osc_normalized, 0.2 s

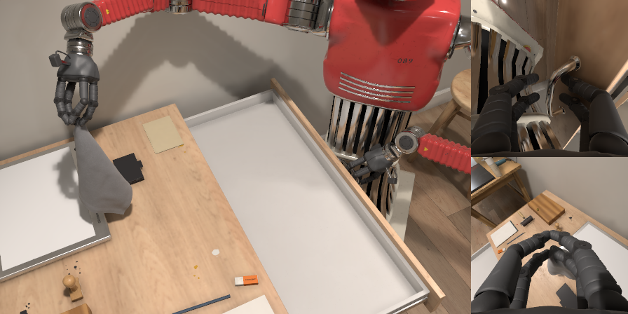R 623 -636 1016, 74 18 -65, 9 -98 -16, 0, tips 18 -3 147, 18 6 149, -18 12 146, -18 -4 148. L 196 2 538, 15 -56 -81, 60 -60 53, 34, tips 18 25 147, 18 -25 146, -18 -25 147, -18 25 147. Camera 1215 30 1793, -59 -26 -76, -35 93 -4

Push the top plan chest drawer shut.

[-0.023, -0.026, -0.015, 0.000, 0.001, -0.084, 1.00, 0.000, 0.000, 0.000, 0.000, 0.000, 0.000, 0.000, 0.000, 0.000, 0.000, 0.000, 0.000, 0.000, 0.000, 0.000, 0.000, 0.000, 0.000, 0.40, -0.001, -0.017, 0.000, 0.000, 0.000, 0.000, 0.000, 0.000, 0.000, 0.000, -0.013, 0.000]
